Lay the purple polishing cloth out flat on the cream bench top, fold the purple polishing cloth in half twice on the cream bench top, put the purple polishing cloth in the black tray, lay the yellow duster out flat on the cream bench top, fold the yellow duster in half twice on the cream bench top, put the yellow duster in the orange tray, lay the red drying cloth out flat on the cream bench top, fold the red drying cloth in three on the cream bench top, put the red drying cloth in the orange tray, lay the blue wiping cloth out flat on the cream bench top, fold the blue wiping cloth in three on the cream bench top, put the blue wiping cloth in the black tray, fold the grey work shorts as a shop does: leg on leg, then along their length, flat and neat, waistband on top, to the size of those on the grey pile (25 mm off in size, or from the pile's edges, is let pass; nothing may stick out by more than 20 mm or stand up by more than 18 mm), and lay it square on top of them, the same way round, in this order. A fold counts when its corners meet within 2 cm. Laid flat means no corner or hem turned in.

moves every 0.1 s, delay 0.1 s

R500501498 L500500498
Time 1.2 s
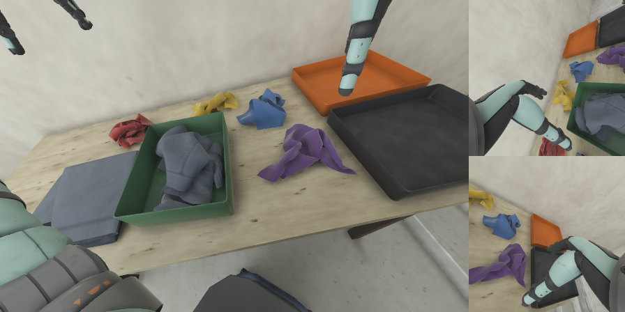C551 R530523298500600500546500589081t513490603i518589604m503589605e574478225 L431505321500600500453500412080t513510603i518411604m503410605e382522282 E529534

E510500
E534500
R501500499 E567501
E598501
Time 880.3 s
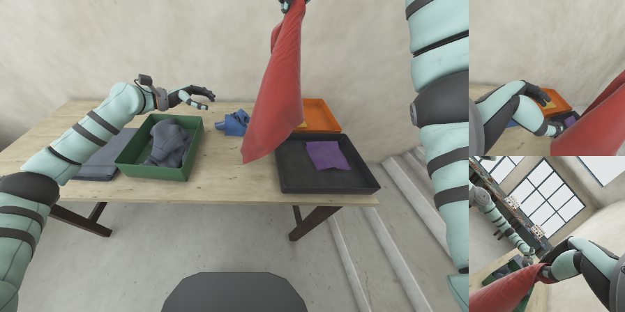C550 R524509344454589497412454492000t513535603i518544605m503544604e581531300 L480562356593526475474500403044t513489605i518432605m504432605e395571284 E500540

hold
hold
hold
hold
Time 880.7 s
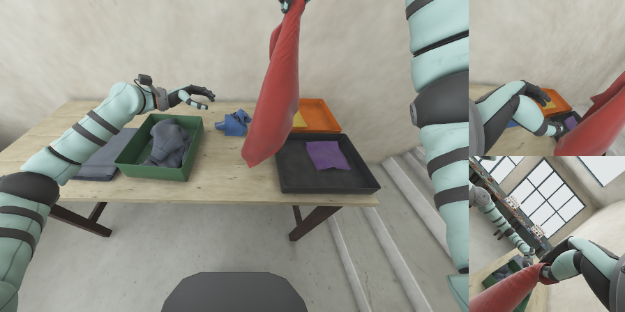C550 R524509344454589497412454492000t513535603i518544605m503544604e581531300 L480562357593526475474500403044t513489605i518432605m504432605e395571284 E500540

hold
hold
hold
hold
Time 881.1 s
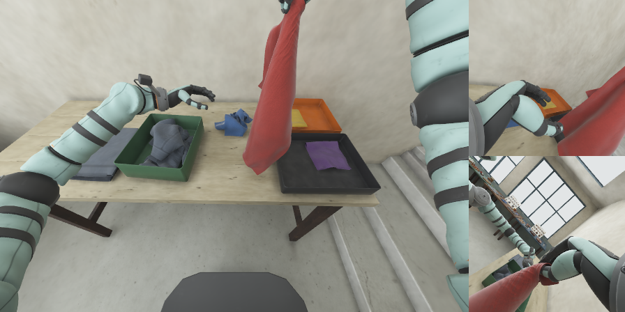C550 R524509344454589497412454492000t513535603i518544605m503544604e581531300 L480562357593526475474500403044t513489605i518432605m504432605e395571284 E500540

hold
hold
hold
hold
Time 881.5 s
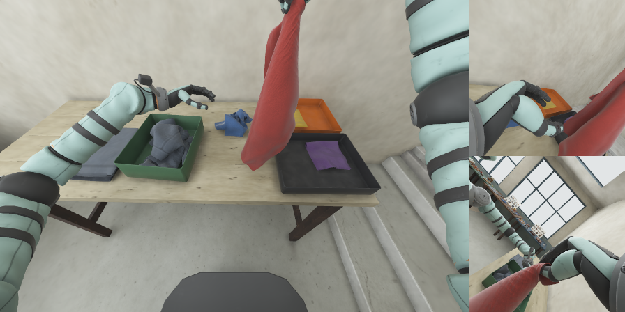C550 R524509344454589497412454492000t513535603i518544605m503544604e581531300 L480562357593526475474500403044t513489605i518432605m504432605e395571284 E500540

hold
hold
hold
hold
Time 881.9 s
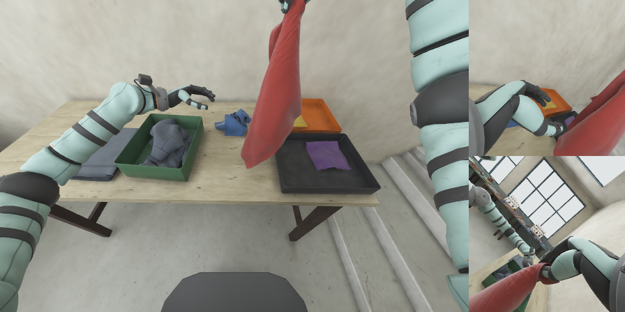C550 R524509344454589497412454492000t513535603i518544605m503544604e581531300 L480562357593526475474500403044t513489605i518432605m504432605e395571284 E500540

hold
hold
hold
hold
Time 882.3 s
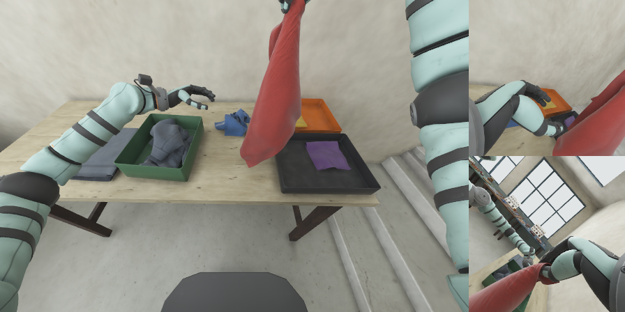C550 R524509344454589497412454492000t513535603i518544605m503544604e581531300 L480562357593526475474500403044t513489605i518432605m504432605e395571284 E500540

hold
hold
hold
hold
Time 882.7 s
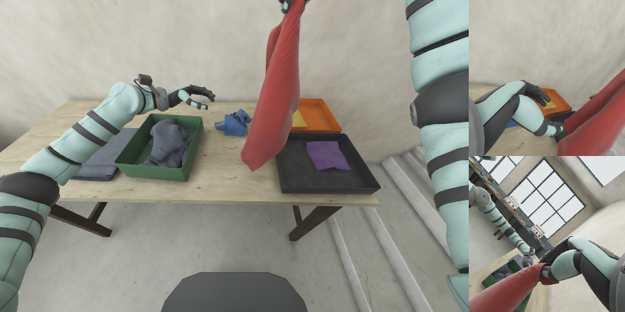C550 R524509344454589497412454492000t513535603i518544605m503544604e581531300 L480562357593526475474500403044t513489605i518432605m504432605e395571284 E500540

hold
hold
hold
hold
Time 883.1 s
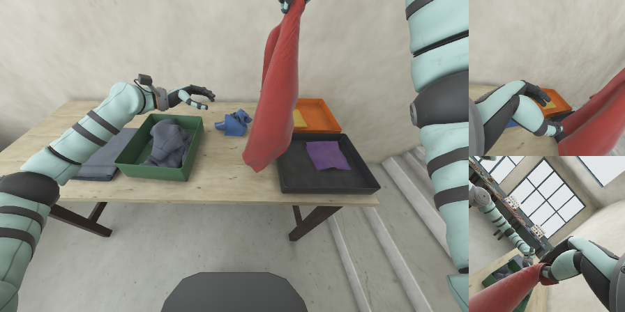C550 R524509344454589497412454492000t513535603i518544605m503544604e581531300 L480562357593526475474500403044t513489605i518432605m504432605e395571284 E500540

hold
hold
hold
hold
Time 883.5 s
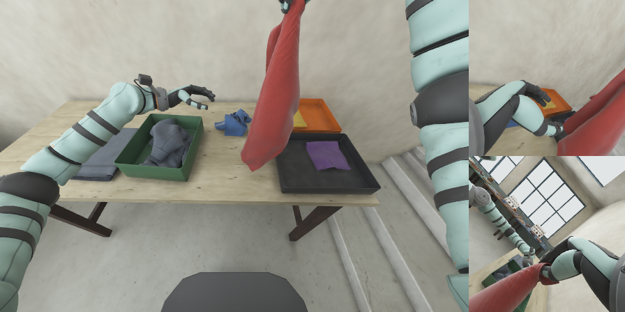C550 R524509344454589497412454492000t513535603i518544605m503544604e581531300 L480562357593526475474500403044t513489605i518432605m504432605e395571284 E500540

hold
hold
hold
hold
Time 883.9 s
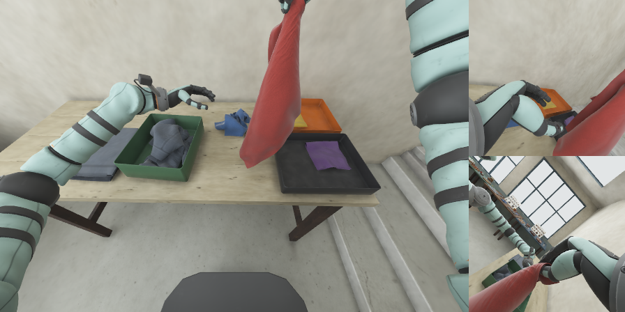C550 R524509344454589497412454492000t513535603i518544605m503544604e581531300 L480562357593526475474500403044t513489605i518432605m504432605e395571284 E500540

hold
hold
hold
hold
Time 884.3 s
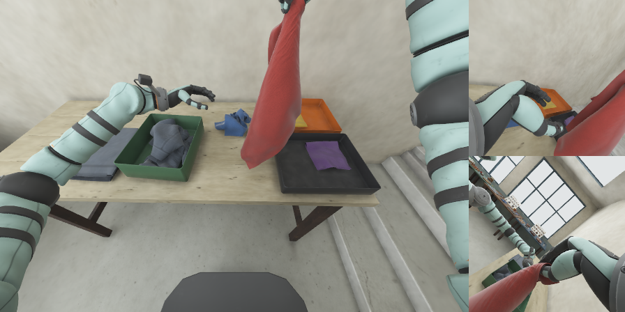C550 R524509344454589497412454492000t513535603i518544605m503544604e581531300 L480562357593526475474500403044t513489605i518432605m504432605e395571284 E500540

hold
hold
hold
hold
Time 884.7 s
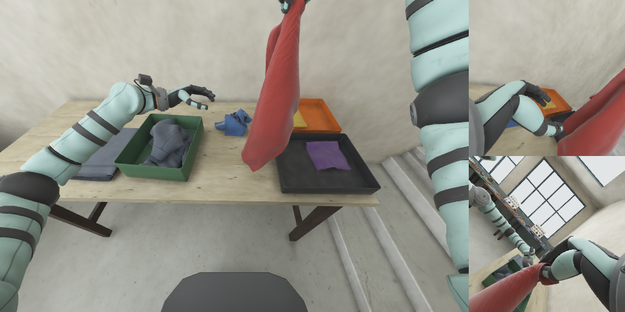C550 R524509344454589497412454492000t513535603i518544605m503544604e581531300 L480562357593526475474500403044t513489605i518432605m504432605e395571284 E500540

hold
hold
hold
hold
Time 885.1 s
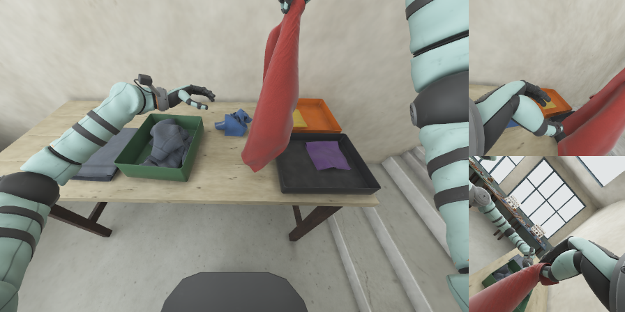C550 R524509344454589497412454492000t513535603i518544605m503544604e581531300 L480562357593526475474500403044t513489605i518432605m504432605e395571284 E500540

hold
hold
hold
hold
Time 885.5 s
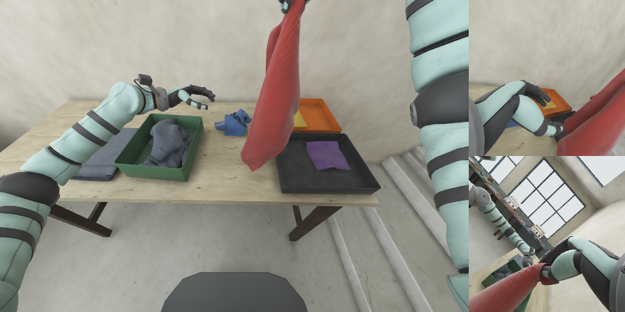C550 R524509344454589497412454492000t513535603i518544605m503544604e581531300 L480562357593526475474500403044t513489605i518432605m504432605e395571284 E500540

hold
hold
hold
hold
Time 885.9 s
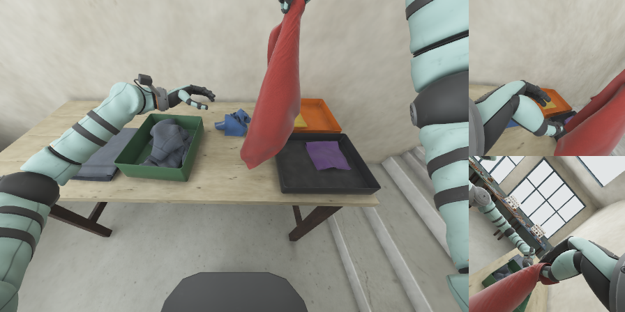C550 R524509344454589497412454492000t513535603i518544605m503544604e581531300 L480562357593526475474500403044t513489605i518432605m504432605e395571284 E500540

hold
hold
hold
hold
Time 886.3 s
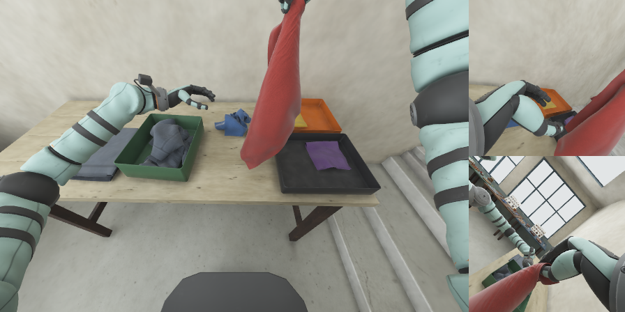C550 R524509344454589497412454492000t513535603i518544605m503544604e581531300 L480562357593526475474500403044t513489605i518432605m504432605e395571284 E500540

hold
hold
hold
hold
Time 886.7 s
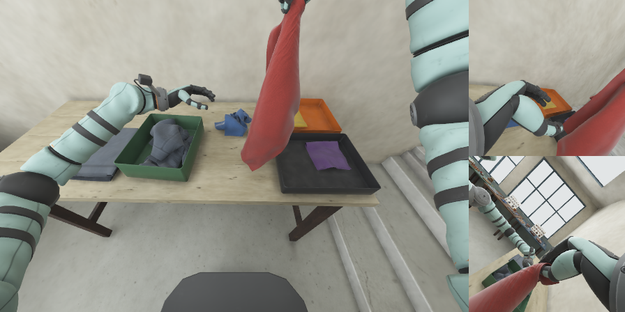C550 R524509344454589497412454492000t513535603i518544605m503544604e581531300 L480562357593526475474500403044t513489605i518432605m504432605e395571284 E500540

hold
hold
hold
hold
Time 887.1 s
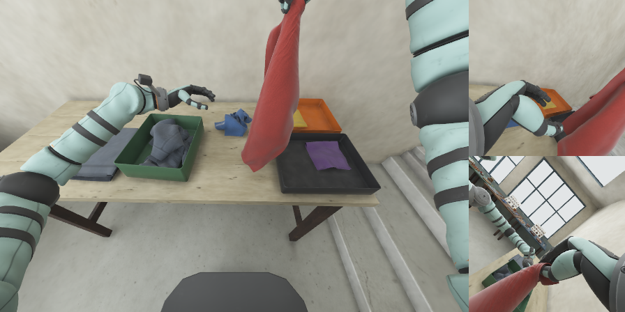C550 R524509344454589497412454492000t513535603i518544605m503544604e581531300 L480562357593526475474500403044t513489605i518432605m504432605e395571284 E500540

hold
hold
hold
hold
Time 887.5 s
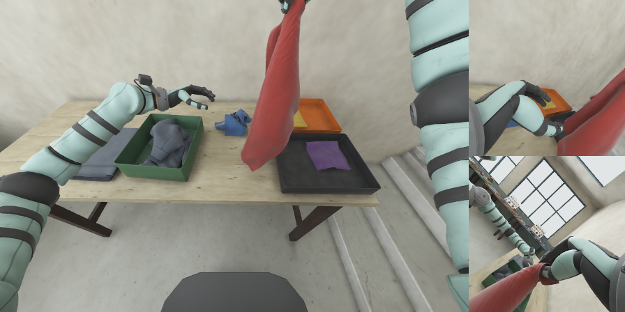C550 R524509344454589497412454492000t513535603i518544605m503544604e581531300 L480562357593526475474500403044t513489605i518432605m504432605e395571284 E500540

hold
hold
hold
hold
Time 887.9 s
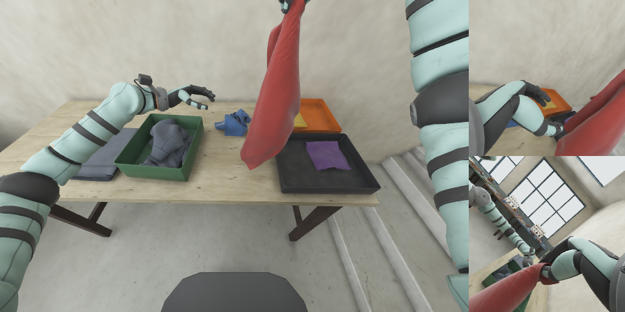C550 R524509344454589497412454492000t513535603i518544605m503544604e581531300 L480562357593526475474500403044t513489605i518432605m504432605e395571284 E500540

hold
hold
R497501495500499500500 L503500499500503500500
R494502492e496507502 L506500499500506499500
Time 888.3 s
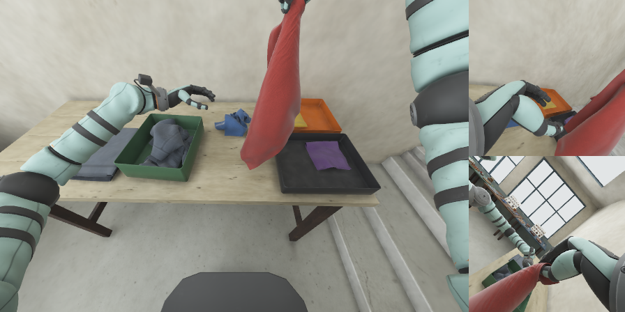C550 R524509344454589496412454492000t513535603i518544605m503544604e581531300 L480562357593526475474500404044t513489605i518432605m504432605e395571284 E500540

R491504489 L510500500499510499500
R489505487500499500500e497512503 L513500500499513499500
R489505486 L514500500499514498500
R488505485499498500500 L514500500499514498500
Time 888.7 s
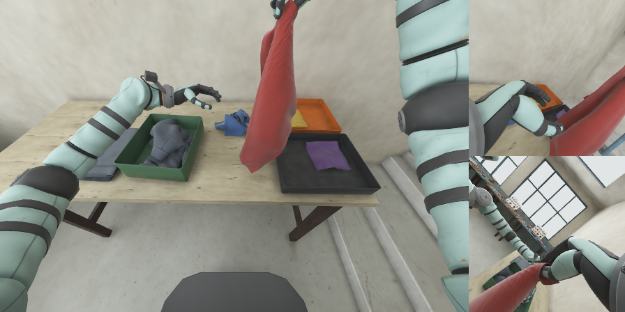C550 R519511339454589496412454491000t513535603i518544605m503544604e580535301 L484562356588524459458499409044t513489605i518432605m504432605e402572289 E500540

R488504485 L515499500499513499500e533498515
R488505486500499501500 L515499499499513499500
R488505486500498501500 L515500499499514498500e538493515
R488505486 L515500500500514498500
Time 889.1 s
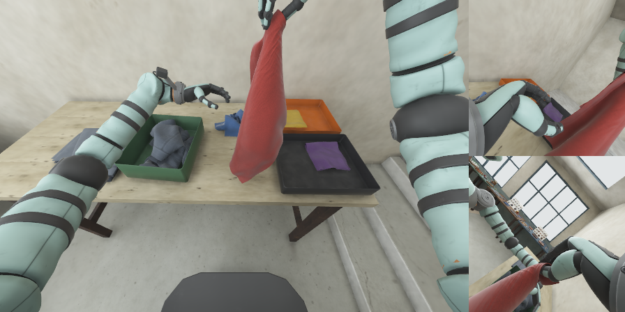C550 R514513334453588495412453489000t513535603i518544605m503544604e581540301 L490562357578521441440499420044t513489605i518432605m504432605e416572296 E500540

R488504485 L515500501500513499500e543483515
R488504485500499500500 L514499500499513499500
R490503487500498500500 L512500499499511500500
R493502491 L509500498500507500500
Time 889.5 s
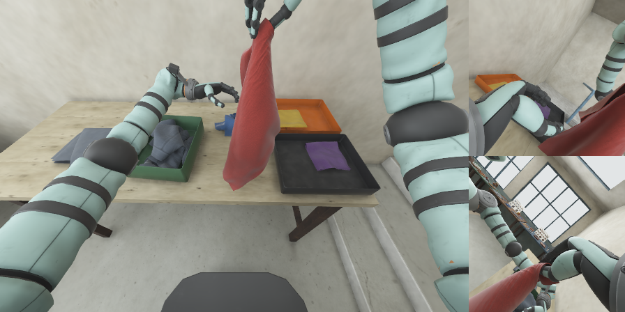C550 R509515328454588494412453488000t513535603i518544605m503544604e580543301 L496561357565517426425500434044t513489605i518432605m504432605e434565302 E500540

R496502495 L505500496500504500500
hold
hold
hold
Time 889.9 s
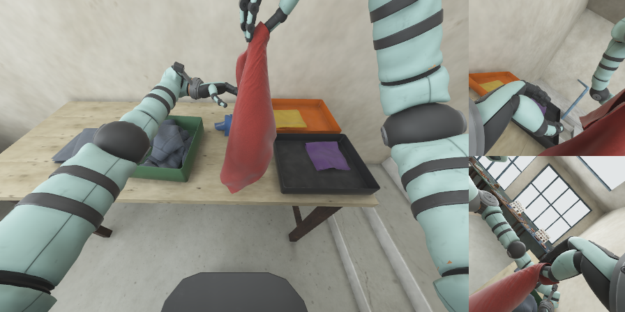C550 R507515326454588493413453487000t513535603i518544605m503544604e579544302 L498561356561517422421500438044t513489605i518432605m504432605e444555304 E500540

hold
hold
hold
hold
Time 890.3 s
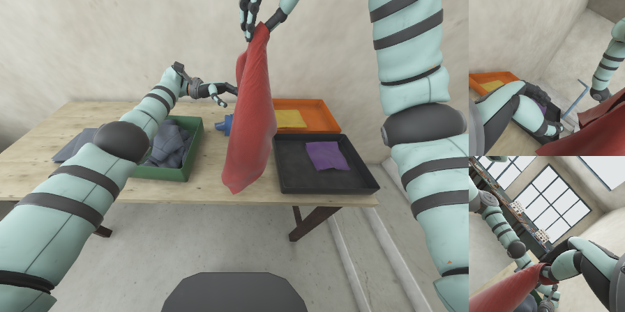C550 R507515327454588493413453487000t513535603i518544605m503544604e580544302 L498561357561517423421500438044t513489605i518432605m504432605e444555304 E500540

hold
hold
hold
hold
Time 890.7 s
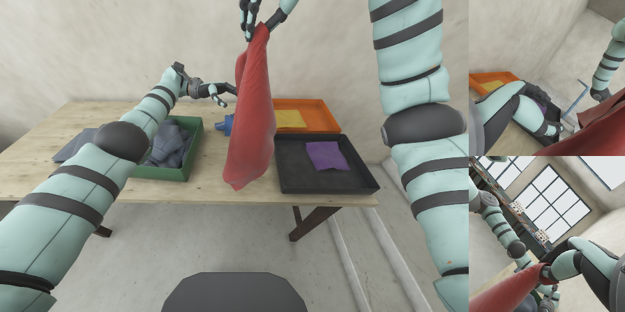C550 R507515327454588493413453487000t513535603i518544605m503544604e580544302 L498561357561517423421500438044t513489605i518432605m504432605e444555304 E500540

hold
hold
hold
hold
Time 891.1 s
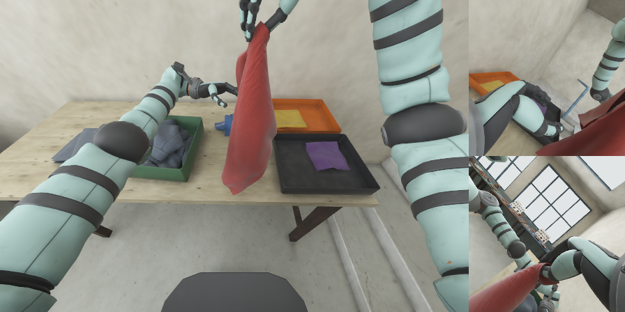C550 R507515327454588493413453487000t513535603i518544605m503544604e580544302 L498561357561517423421500438044t513489605i518432605m504432605e444555304 E500540

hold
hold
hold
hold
